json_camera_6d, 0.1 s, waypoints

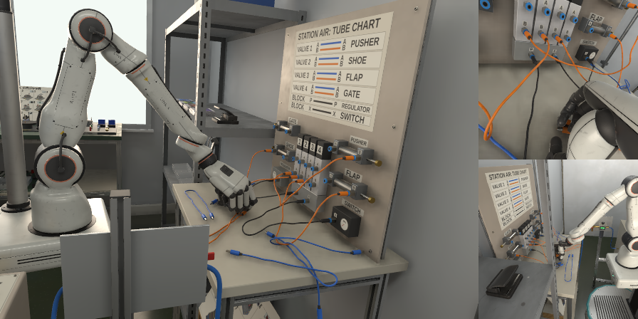R -9 175 1151, 6 88 47, 89 17 -42, 9, tips 24 44 154, 25 88 155, 9 62 105, -14 57 94, -30 55 85. Base. Camera 1311, 8 -97 -24
{"arm": {"position": [-0.009, 0.175, 1.151], "rotation": [0.449, -0.447, 0.774, 0.891, 0.166, -0.422], "gripper": 0.009, "thumb": [0.024, 0.044, 0.154], "index": [0.025, 0.088, 0.155], "middle": [0.009, 0.062, 0.105], "ring": [-0.014, 0.057, 0.094], "little": [-0.030, 0.055, 0.085]}, "base": [0.000, 0.000, 0.000]}

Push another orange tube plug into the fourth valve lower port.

{"arm": {"position": [-0.045, 0.175, 1.161], "rotation": [0.456, -0.441, 0.773, 0.889, 0.173, -0.425], "gripper": 0.011, "thumb": [0.024, 0.045, 0.154], "index": [0.024, 0.089, 0.157], "middle": [0.009, 0.062, 0.105], "ring": [-0.014, 0.057, 0.093], "little": [-0.030, 0.055, 0.084]}, "base": [0.000, 0.000, 0.000]}
